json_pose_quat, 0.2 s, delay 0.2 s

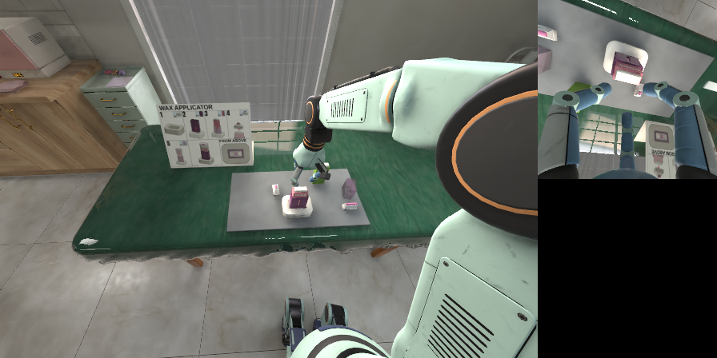R 445 156 974, 0 6 -100, 5 100 6, 52, tips 0 -34 147, 29 17 147, -30 17 146. Base. Camera 49 220 1464, 60 8 -79, 13 -99 0
{"arm": {"position": [0.445, 0.156, 0.974], "rotation": [0.001, 0.025, 0.999, 0.029], "gripper": 0.052, "thumb": [0.000, -0.034, 0.147], "index": [0.029, 0.017, 0.147], "middle": [-0.030, 0.017, 0.146]}, "base": [0.000, 0.000, 0.000]}

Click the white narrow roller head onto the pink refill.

{"arm": {"position": [0.466, 0.195, 0.973], "rotation": [0.002, 0.165, 0.986, 0.025], "thumb": [0.000, -0.035, 0.146], "middle": [-0.029, 0.017, 0.146]}}
